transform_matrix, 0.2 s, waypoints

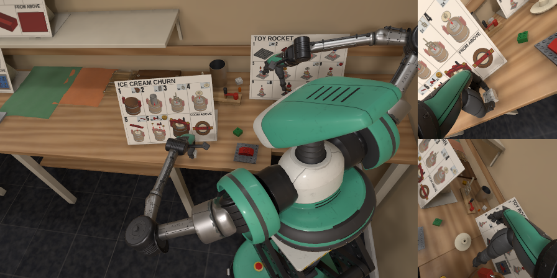R 457 -196 273, 0 0 -100, 100 0 0, 96, tips 15 -12 123, 21 106 124, 4 106 125, -13 107 122, -28 104 102. L 498 188 43, 0 0 -100, -82 57 0, 14, tips 15 -27 124, 15 -66 125, 6 -45 63, -10 -42 57, -22 -41 51. Base. Camera -219 371 1076, 57 -21 -79, -49 -86 -12
right matrix: 0.000 1.000 0.000 0.457 1.000 0.000 0.000 -0.196 0.000 0.000 -1.000 0.273; gripper: 0.096; thumb: 0.015 -0.012 0.123; index: 0.021 0.106 0.124; middle: 0.004 0.106 0.125; ring: -0.013 0.107 0.122; little: -0.028 0.104 0.102
left matrix: -0.566 -0.824 0.002 0.498 -0.824 0.566 0.002 0.188 -0.002 0.000 -1.000 0.043; gripper: 0.014; thumb: 0.015 -0.027 0.124; index: 0.015 -0.066 0.125; middle: 0.006 -0.045 0.063; ring: -0.010 -0.042 0.057; little: -0.022 -0.041 0.051
base: 0.000 0.000 0.000

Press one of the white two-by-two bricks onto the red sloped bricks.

left matrix: -0.566 -0.824 0.000 0.498 -0.824 0.566 0.002 0.189 -0.002 0.001 -1.000 0.048; gripper: 0.000; thumb: 0.019 -0.064 0.108; index: 0.021 -0.031 0.108; ring: -0.010 -0.041 0.057; little: -0.021 -0.041 0.052
